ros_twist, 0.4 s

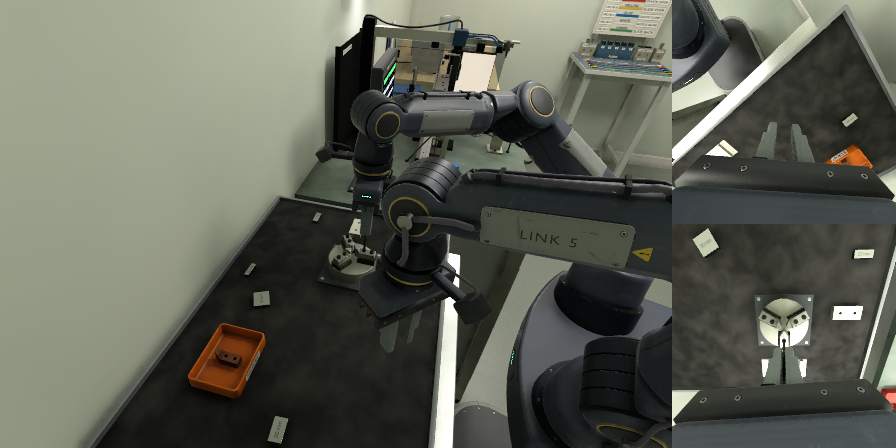R 511 102 1082, 0 0 -100, 36 -93 0, 4. L 348 317 1101, 0 0 -100, 48 88 0, 20. Base. Camera 260 633 1530, 41 -68 -60, -85 -53 3

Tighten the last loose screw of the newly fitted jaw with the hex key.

right_twist: {linear: {x: 0.000, y: -0.001, z: -0.002}, angular: {x: 0.00, y: 0.00, z: -1.50}}
right_gripper: {position: 0.000}
left_twist: {linear: {x: 0.000, y: 0.000, z: 0.000}, angular: {x: 0.00, y: 0.00, z: 0.00}}
left_gripper: {position: 0.020}
cmd_vel: {linear: {x: 0.000, y: 0.000}, angular: {z: 0.000}}
